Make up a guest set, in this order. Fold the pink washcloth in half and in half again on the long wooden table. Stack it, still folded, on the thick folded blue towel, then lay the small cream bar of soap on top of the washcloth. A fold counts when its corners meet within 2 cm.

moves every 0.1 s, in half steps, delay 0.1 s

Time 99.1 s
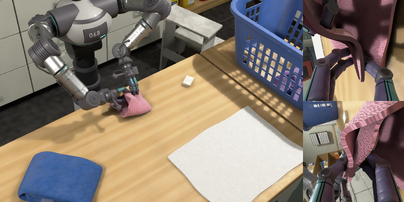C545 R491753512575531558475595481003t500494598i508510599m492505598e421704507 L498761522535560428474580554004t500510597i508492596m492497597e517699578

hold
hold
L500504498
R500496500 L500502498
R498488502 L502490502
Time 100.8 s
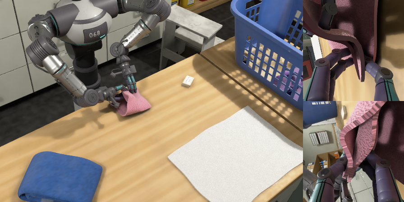C545 R489753516575531558475595481003t500493598i508510599m492505598e420701508 L496762526535560428474580554004t500510597i508492596m492497597e517699578

R489498493494500505500 L498490496
R478498484489500511500 L495478494
R474504481490500515500 L489482491
R474510481490500515500 L483490488
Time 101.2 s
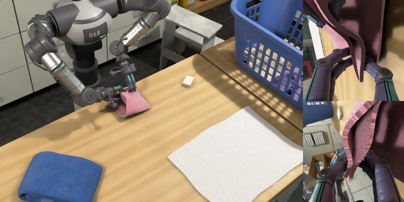C545 R486754514573540556468592476002t500494598i508508599m492505598e419698508 L495758525535560428474580554003t500510597i508493597m492497597e516696578

R478516482493500509500 L480496484
R480518486496500504500 L482500484
R485522490498500502500 L487508487
R489520493 L491512493
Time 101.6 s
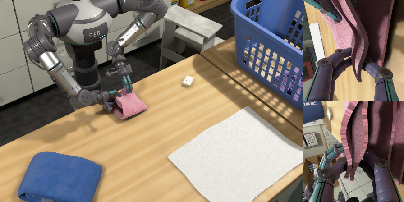C545 R481758510571545555464589473002t500494597i508507599m492506598e418699508 L491759521535561428474580555002t500509597i508495597m492497597e513697575

R496512496 L496508496
L498504498
R500500500
hold
hold
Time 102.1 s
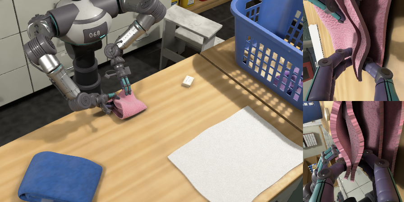C545 R481759510571545555464589473002t500494597i508507599m492506598e418700508 L491760521535561428474580555002t500509597i508495597m492497597e512698574

hold
R494496499 L496494498
R488492497 L490490497
R483494496 L487492495
R485500496 L487498495
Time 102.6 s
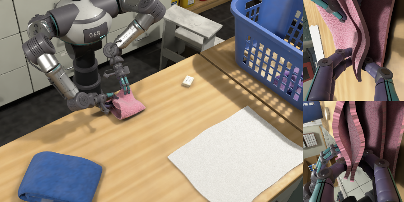C545 R478759509571545554464589473002t500494597i508507599m492506598e416699508 L489758520534561428474580555002t500509597i508495597m492497597e511697574

R489506495 L489502495
R491508495 L489504495
hold
hold
